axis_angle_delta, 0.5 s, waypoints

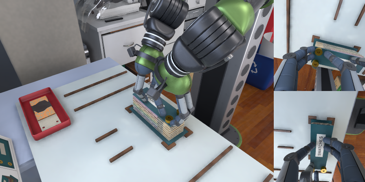R 463 117 97, 0 0 -100, -98 -18 0, 20, tips 0 -19 146, 12 18 147, -12 18 146. L 478 219 97, 0 2 -100, 16 -99 -2, 24, tips 0 21 145, 12 -20 146, -12 -20 147. Base. Camera 749 465 446, -46 -66 -60, -81 59 -3

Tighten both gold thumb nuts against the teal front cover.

right position: 0.0 -0.1 -0.3; gripper: 2.0; thumb: 0.0 -0.1 0.0; index: 0.0 0.0 0.0; middle: 0.0 0.0 0.0
left position: 0.4 0.0 -0.2; rotation: 0.00 -0.02 1.00 16.0; gripper: 2.4; thumb: 0.0 0.0 0.0; index: 0.0 0.0 0.0; middle: 0.0 -0.1 -0.1
base: 0.0 0.0 0.0
